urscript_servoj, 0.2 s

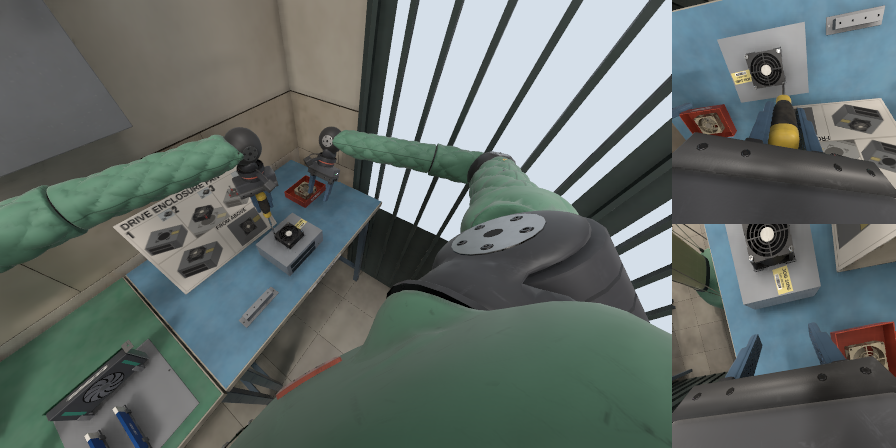R joints 38 64 -46 105 93 -82 -76, 679 -401 164, -11 41 -91, 96 28 1, 66. L joints 81 12 -90 101 81 -89 -97, 655 -182 256, 0 -1 -100, 11 99 -1, 29. Torso joints 874. Base. Head -38 50. Camera 125 -54 768, 50 -39 -77, -62 -79 0
servoj([0.6615, 1.1192, -0.8089, 1.8246, 1.6208, -1.4386, -1.3289]) # right
rq_move(102) # right
servoj([1.4112, 0.2181, -1.5709, 1.7714, 1.4064, -1.5573, -1.6946]) # left
rq_move(187) # left
set_torso([0.874])
set_base([0.000, 0.000, 0.0000])
set_head([-0.6641, 0.8716])

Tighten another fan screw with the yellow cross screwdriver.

servoj([1.4198, 0.2157, -1.5840, 1.7670, 1.4150, -1.5470, -2.0087]) # left
rq_move(255) # left
set_base([0.000, 0.000, -0.0002])
